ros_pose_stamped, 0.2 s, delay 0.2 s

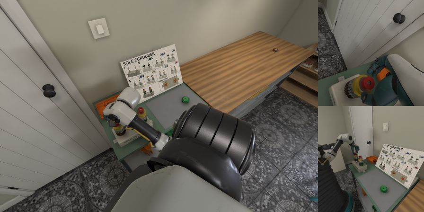R 399 -240 176, 0 0 -100, 97 23 0, 44, tips 15 17 124, 23 76 125, 6 76 125, -10 40 66, -21 39 60. Base. Head -57 52. Camera 31 -67 750, 33 -51 -79, -84 -54 0
pose: {position: {x: 0.3990, y: -0.2400, z: 0.1759}, orientation: {x: -0.619, y: -0.785, z: 0.001, w: 0.002}}
gripper: {position: 0.0443}
thumb: {thumb_x: 0.0151, thumb_y: 0.0169, thumb_z: 0.1241}
index: {index_x: 0.0234, index_y: 0.0760, index_z: 0.1250}
middle: {middle_x: 0.0065, middle_y: 0.0765, middle_z: 0.1252}
ring: {ring_x: -0.0098, ring_y: 0.0403, ring_z: 0.0662}
little: {little_x: -0.0213, little_y: 0.0390, little_z: 0.0601}
base: {forward: 0.0000, left: 0.0000, turn_left: 0.000}
head: {pan: -0.998, tilt: 0.911}

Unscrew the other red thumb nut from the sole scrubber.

pose: {position: {x: 0.3974, y: -0.2386, z: 0.1759}, orientation: {x: -0.619, y: -0.785, z: 0.001, w: 0.002}}
gripper: {position: 0.0349}
thumb: {thumb_x: 0.0150, thumb_y: 0.0220, thumb_z: 0.1241}
index: {index_x: 0.0234, index_y: 0.0720, index_z: 0.1250}
middle: {middle_x: 0.0065, middle_y: 0.0715, middle_z: 0.1252}
ring: {ring_x: -0.0108, ring_y: 0.0403, ring_z: 0.0662}
little: {little_x: -0.0213, little_y: 0.0390, little_z: 0.0591}
base: {forward: 0.0000, left: -0.0001, turn_left: 0.000}
head: {pan: -0.995, tilt: 0.911}
